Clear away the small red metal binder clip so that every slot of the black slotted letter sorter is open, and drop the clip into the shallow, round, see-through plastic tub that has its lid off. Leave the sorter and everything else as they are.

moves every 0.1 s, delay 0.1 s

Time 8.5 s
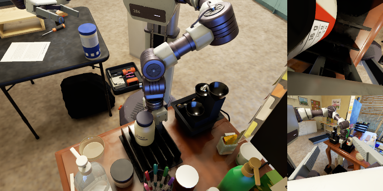C549 R427607437590512458463466413104e375630522 L510689364507599486456516588035e553588394

hold
hold
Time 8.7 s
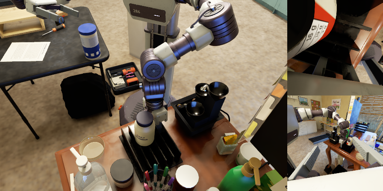C549 R427607437590512458463466413104e375630522 L510689364507599486456516588032e553588394

L502491501
L502480501
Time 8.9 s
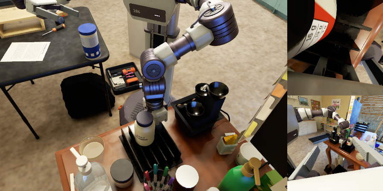C549 R427607437590512458463466413104e375630522 L510689364507599486456516588032e553588394

L501470501
L500466503
